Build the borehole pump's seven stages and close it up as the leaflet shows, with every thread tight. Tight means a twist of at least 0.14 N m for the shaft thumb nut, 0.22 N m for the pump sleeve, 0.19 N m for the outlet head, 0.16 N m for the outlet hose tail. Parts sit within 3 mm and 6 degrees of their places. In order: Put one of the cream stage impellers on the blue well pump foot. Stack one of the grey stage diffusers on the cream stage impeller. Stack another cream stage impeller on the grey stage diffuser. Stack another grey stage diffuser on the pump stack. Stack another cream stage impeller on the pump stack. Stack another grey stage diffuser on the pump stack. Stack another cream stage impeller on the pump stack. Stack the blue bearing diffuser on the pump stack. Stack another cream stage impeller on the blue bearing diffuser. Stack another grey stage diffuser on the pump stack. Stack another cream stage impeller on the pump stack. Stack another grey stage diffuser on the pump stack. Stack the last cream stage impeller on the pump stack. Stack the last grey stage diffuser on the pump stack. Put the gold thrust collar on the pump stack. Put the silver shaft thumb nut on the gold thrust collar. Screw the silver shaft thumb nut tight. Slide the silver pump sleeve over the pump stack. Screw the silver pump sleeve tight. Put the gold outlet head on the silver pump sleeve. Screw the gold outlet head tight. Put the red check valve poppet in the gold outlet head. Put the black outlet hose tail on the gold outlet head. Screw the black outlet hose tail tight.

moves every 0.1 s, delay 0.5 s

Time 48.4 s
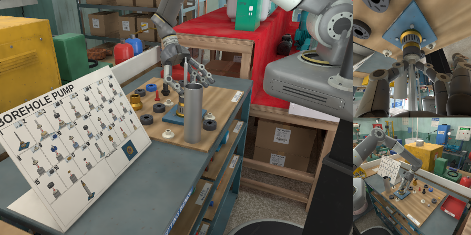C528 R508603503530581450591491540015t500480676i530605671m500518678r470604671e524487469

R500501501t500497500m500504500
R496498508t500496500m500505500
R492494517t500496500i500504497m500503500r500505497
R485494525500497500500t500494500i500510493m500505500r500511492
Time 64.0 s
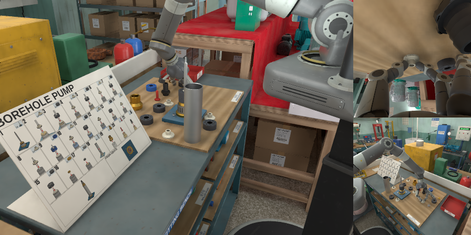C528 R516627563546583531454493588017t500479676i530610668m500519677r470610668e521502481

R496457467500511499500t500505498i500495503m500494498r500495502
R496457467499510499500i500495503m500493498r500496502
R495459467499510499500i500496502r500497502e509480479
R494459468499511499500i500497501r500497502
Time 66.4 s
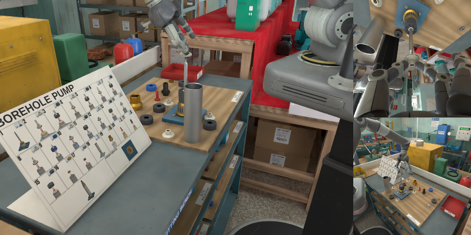C528 R507563502555583502506493600016t500479675i530604671m500518677r470604672e540463448

R501511499503500500500
R501515499i500501499r500501499
R500517500
R500519500
R500522500
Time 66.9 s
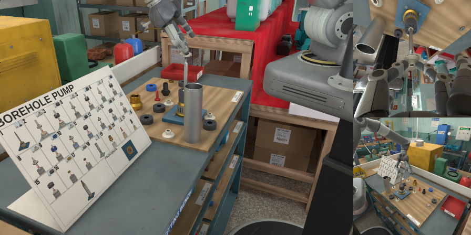C528 R507564502555583503506493600016t500479675i530609668m500518677r470609669e540463448

R500531500
R500539500
R500540500e483520498
R500535500
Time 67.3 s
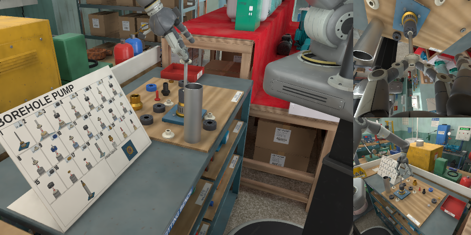C528 R507571502556583504506491599016t500479675i530610668m500518677r470609668e538466447

R500526500t500504499i500499501m500496498r500499501
R500518501i500497502m500495498r500497502
R500512501i500496503m500494498r500495503
R500509500t500503499i500496503m500497499
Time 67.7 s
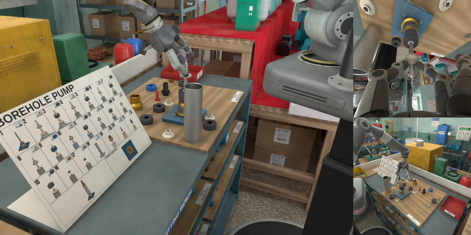C528 R507586502556583504506491599016t500479675i530610668m500518677r470610668e532472447

R500505500i500500501r500500501
Ri500502499r500503499
Ri500503498r500503498
hold
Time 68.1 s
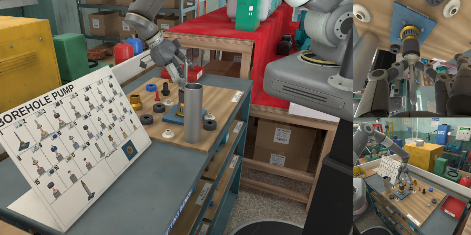C528 R507596502556583504506491599016t500479676i530608669m500518677r470608669e527479447

Ri500500499
Rt500501500i500499501m500499500r500501500
Rt500499500m500501500r500499501
Rt500498500m500502500
R499501500t500496500m500504500
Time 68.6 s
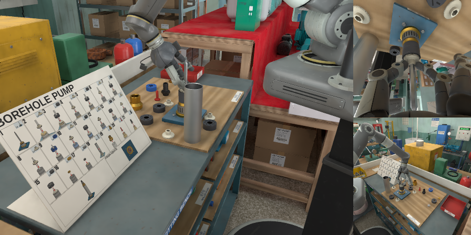C528 R507598502556583504506491599016t500479676i530609669m500518677r470608670e526479448

R491497502t500495500m500505500
R482494506500499500500t500495500i500504497m500505501r500505497
R480494517500493500500t500494500i500510492m500506501r500511492
R482496529500486500500t500495500i500513491m500506501r500512491
R491500542499477500500t500495500i500511492m500506501r500510492
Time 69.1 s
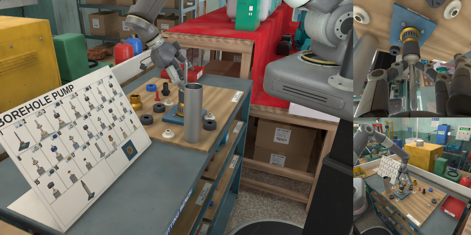C528 R507598502555583504506491599017t500478676i530608670m500518676r470608670e526479448

R501505551499471500500t500496500i500507494m500505500r500507494
R507508555500469500500t500495500i500503497m500505500
R509509555500469500500i500502498m500504500
R510509555500470500500t500495500m500505500
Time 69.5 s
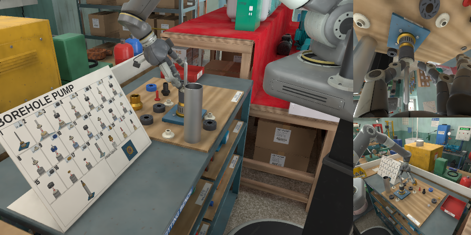C528 R500596508555583509498491600030t500471676i530614665m500525677r470615665e524482450

R510509555500470501500t500496500m500504500r500501499
R510508556500470501500t500495500m500505500
R510508556500470500500t500496500m500504500
R510510555500469500500t500495500m500505500
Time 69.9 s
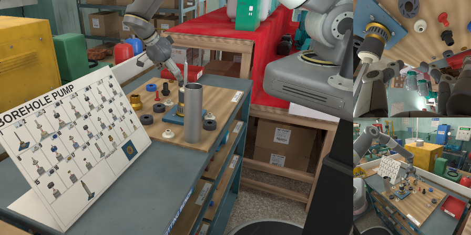C528 R500598531547583529457493590042t500466676i530623658m500531678r470623658e524483455

R510513554500470500500t500496500
R509517549500473501500t500496500m500504500
R508523542500478501500t500497500
R506529534500487501500
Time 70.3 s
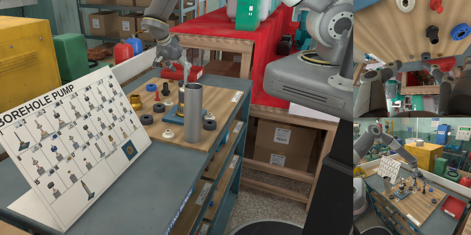C528 R503602553533583545425494566051t500462676i530624657m500536678r470624657e527480464

R504531526
R502525516
R502516508501500501500
R501507502
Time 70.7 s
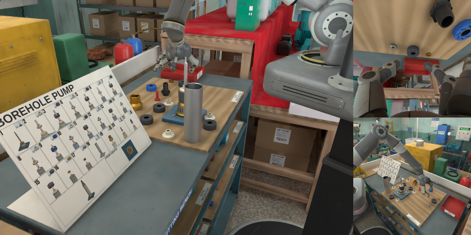C528 R507609579510584554403496524061t500457676i530624657m500541678r470625657e532480479

R501502500
R500501500
hold
hold
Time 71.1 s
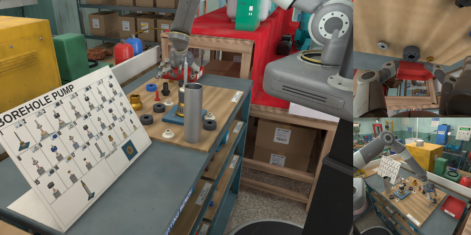C528 R508621589506584555402495517063t500456676i530624657m500542678r470625657e531489491

hold
R501503500
R501507500t500501500m500499500
R500511499t500500501
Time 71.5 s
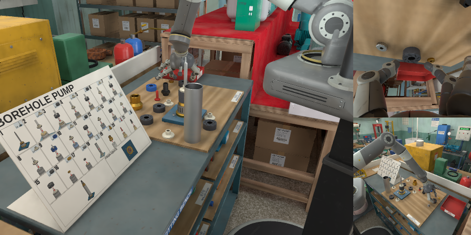C528 R508622589505583555402495517063t500456676i530624657m500542678r470625657e530491491

R500512499t500500501
R500509499t500499500
R500506499t500500499
hold
Rt500505500m500496500
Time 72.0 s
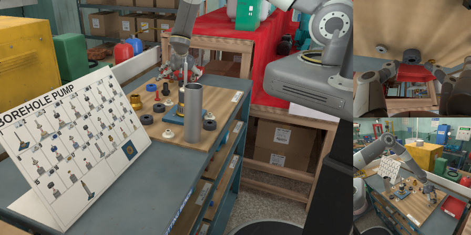C528 R509624589505583555402495517063t500456676i530624657m500542678r470625657e529493491

hold
Rt500505500m500495500
R500500500500499500500t500505500m500495500
Rt500505500
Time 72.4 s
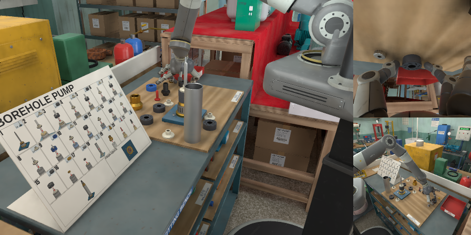C528 R509628589505583555402495517063t500456676i530624657m500542678r470625657e528496491

Rt500505500m500495500
Rt500501500m500499500
Rt500503499i500498502m500494499r500498502
Rt500507498i500493506m500488497r500493506
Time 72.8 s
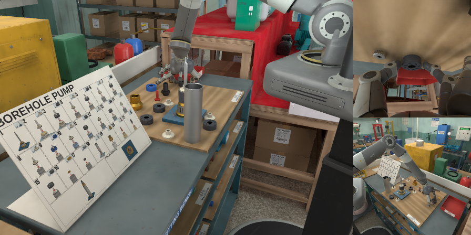C528 R509628589505583555402495517054t500461676i530624657m500537678r470625657e528496491

R500498500t500509498i500493506m500485496r500493506
R500490498i500492506r500492506
R500480495500502500500t500510498i500492506m500485497r500492506
R499468484500508500500i500492506r500492506
R499459474500514500500i500492505r500492505
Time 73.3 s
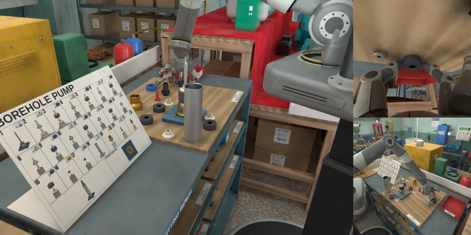C528 R509628589505583555401495516048t500464676i530623658m500534678r470624658e528496491

R498457465500519500500i500492505r500492505
R499459462500522499500i500492505m500485496r500492505
R498461460499523499500i500492505r500492505
R497462460499522499500
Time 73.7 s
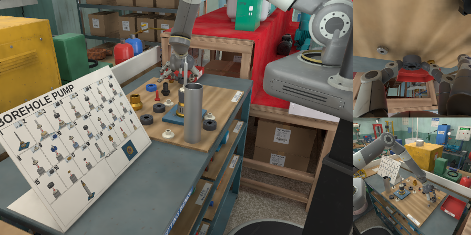C528 R509622587506583555402495519046t500464676i530613666m500533678r470613666e529492490

R498463460500523499500
R499464459500524499500
R498466458499524499500
R498467457499524498500
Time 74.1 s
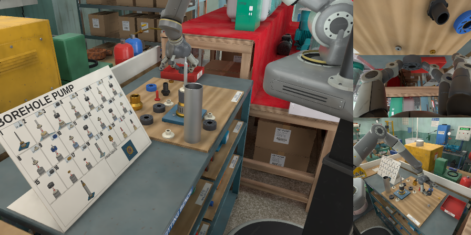C528 R508605574519583552410494542046t500464676i530605672m500533678r470605671e530480476

R499469455499523498500
R499471453499521499500
R499472452500521499500
R499474452499522499500
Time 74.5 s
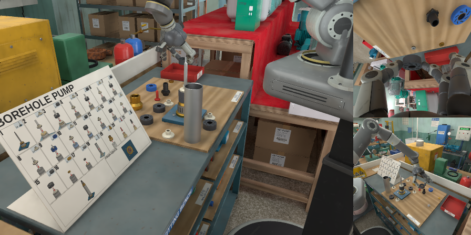C528 R508587553536584541432493573046t500464676i530599675m500533678r470599675e533473464

R499478451499523499500
R499481452499523499500
R499486458499520499500
R499492467499516499500
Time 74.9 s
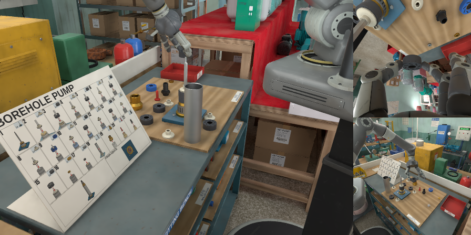C528 R508573533548584527460494591046t500464676i530599675m500533678r470599675e536468456

R500499478499510498500
R500504488
R500504495
hold
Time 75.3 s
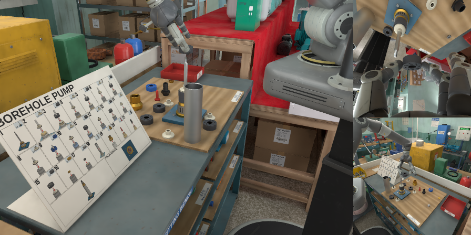C528 R507565513553584511488494599046t500464676i530599675m500533678r470599675e539464449

hold
hold
hold
hold
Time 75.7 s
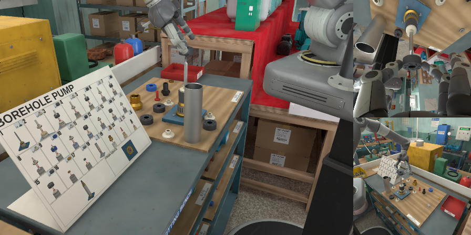C528 R507564502555583503504495600046t500464676i530599675m500533678r470599675e540464447

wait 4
R500505500
R500512500
R500524500
R500535499
R500543499e483519497
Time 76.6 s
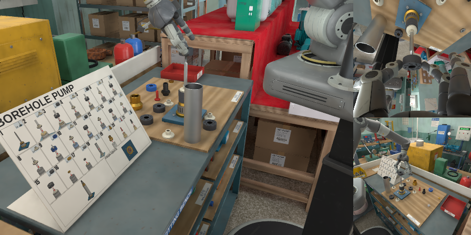C528 R507564502556583502504495600046t500464676i530599675m500533678r470599675e539464447

R499545500
R500542500
R501536500
R501526500
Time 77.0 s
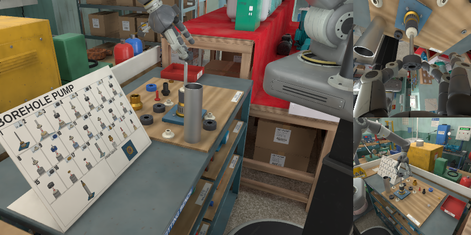C528 R507570502556583502504495600046t500464676i530599675m500533678r470599675e537466447

R500517500
R499511500
R500508500
R500505500
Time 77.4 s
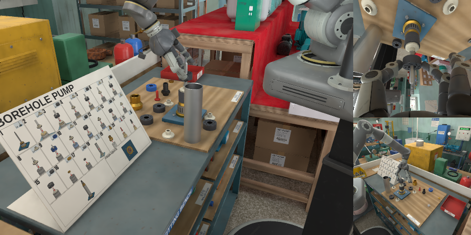C528 R507589502556583502504495600046t500464676i530599675m500533678r470599675e529476447

hold
hold
Rt500505499m500492498
Rt500501500m500499500
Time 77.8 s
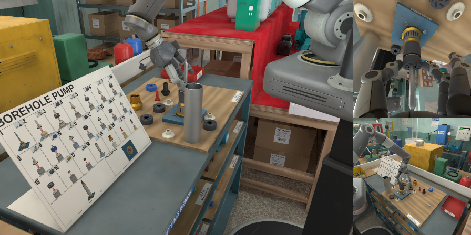C528 R507598502556583502504495600046t500464676i530599675m500533678r470599675e525481448

R500501500500499500500t500498500m500501500
R499501500t500497500m500502500
R491497501t500496500m500503500
R481494502500500501500t500499500m500500499
R466495507500497503500t500496500i500508495m500505500r500508495
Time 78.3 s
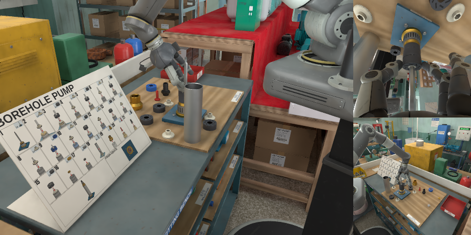C528 R507599502556583502504495600047t500464676i530599675m500534678r470599675e525481448

R455499513500491505500t500499500i500514491m500501500r500514491
R452505519500484510500i500519487r500515490
R453510520499479514500t500504500i500519486m500496500r500519486
R455514516497476516500t500503500i500512491r500513490
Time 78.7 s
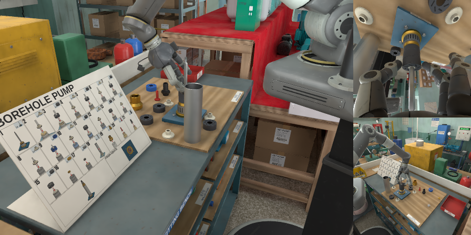C528 R504598502555583503503495600053t500461676i530599675m500537678r470599675e525482448

R453516510496474516500i500506495r500508493
R452518498495474516500t500505500m500496500
R454518485493475516500t500503500r500500499
R458517475492475515500r500501499
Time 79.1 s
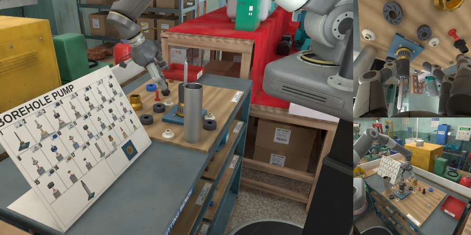C528 R484599509545589511486495599055t500460676i530615665m500538678r470613666e522487452

R462517470491476514500t500505500m500496500
R469521472492481511500
R476523479494487508500t500505500m500496500
R486520487496493505500t500501500m500499500r500499501
